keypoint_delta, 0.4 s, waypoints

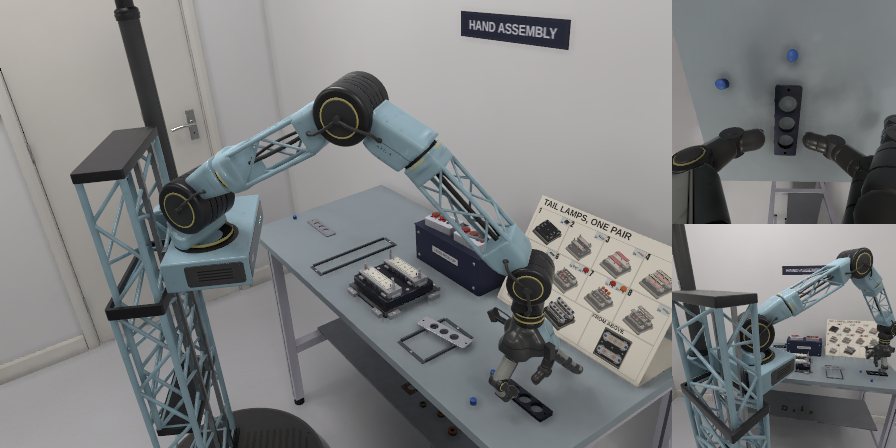R 308 895 913, 1 100 0, 87 0 48, 45, tips 0 -35 158, 30 125 157, 0 33 160, -30 122 159. Base. Camera 936, -5 46 89, 99 10 0

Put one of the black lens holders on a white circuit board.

R505533503495500497503500501t500500500i500500500m500500500r500503497 B500500500
